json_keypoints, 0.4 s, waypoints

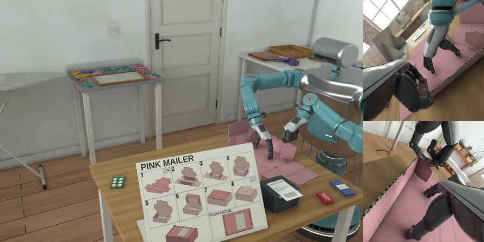R 583 -8 15, 1 2 -100, 11 99 2, 96, tips 16 -9 123, 21 106 124, 4 106 125. L 505 74 77, 1 0 -100, -100 -7 -1, 7, tips 17 -29 106, 19 -58 106, 6 -44 67. Base. Camera 1658 997 801, -47 -78 -41, -86 51 1
{"right": {"points": [581.4, -10.6, 135.4, 576.4, -65.6, 14.1, 589.0, 49.7, 16.8], "thumb": [15.6, -9.4, 122.8], "index": [21.0, 106.0, 124.0], "middle": [4.1, 106.3, 125.2]}, "left": {"points": [504.0, 73.4, 196.9, 491.4, 72.6, 76.8, 518.0, 74.4, 77.0], "thumb": [16.9, -29.1, 106.1], "index": [19.0, -57.8, 105.8], "middle": [6.4, -43.8, 66.8]}, "base": [0.0, 0.0, 0.000]}

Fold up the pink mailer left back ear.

{"right": {"points": [582.0, -8.5, 126.3, 575.7, -65.9, 6.2, 588.5, 49.4, 6.4], "thumb": [17.1, -7.8, 122.7], "middle": [2.6, 108.6, 126.0]}, "left": {"points": [533.2, 101.4, 210.4, 514.4, 104.2, 89.6, 561.2, 95.8, 91.4], "thumb": [14.8, -17.6, 106.3], "index": [16.1, -75.5, 107.7], "middle": [6.4, -43.7, 72.9]}, "base": [0.1, 0.0, 0.000]}
